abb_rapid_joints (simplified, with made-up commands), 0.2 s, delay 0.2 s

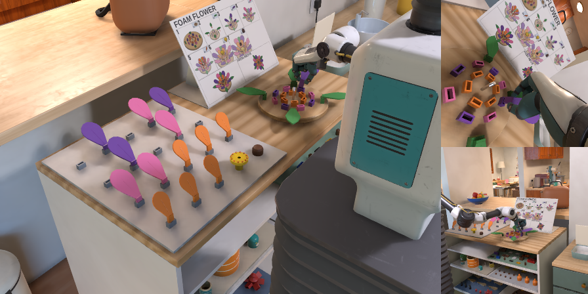R joints 10 49 78 48 -45 -20, 495 -585 68, 15 -23 -96, 98 12 13, 5, tips 15 32 124, 16 59 125, 7 45 62, -10 43 56, -22 42 51. Torso joints 397. Base. Camera -156 610 774, 52 -61 -59, -77 -64 -2
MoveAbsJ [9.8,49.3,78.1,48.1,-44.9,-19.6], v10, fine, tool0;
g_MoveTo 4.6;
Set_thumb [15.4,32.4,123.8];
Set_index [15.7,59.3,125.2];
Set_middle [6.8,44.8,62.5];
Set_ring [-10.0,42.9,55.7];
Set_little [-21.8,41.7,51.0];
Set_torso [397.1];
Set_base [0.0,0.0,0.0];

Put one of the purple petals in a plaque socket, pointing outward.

MoveAbsJ [10.1,48.5,77.5,47.2,-44.7,-20.2], v20, fine, tool0;
g_MoveTo 0.0;
Set_thumb [16.2,39.9,121.9];
Set_index [16.6,51.5,122.3];
Set_middle [6.8,44.9,62.5];
Set_ring [-10.4,42.5,55.7];
Set_little [-21.2,40.9,51.6];
Set_base [0.0,-0.1,0.0];
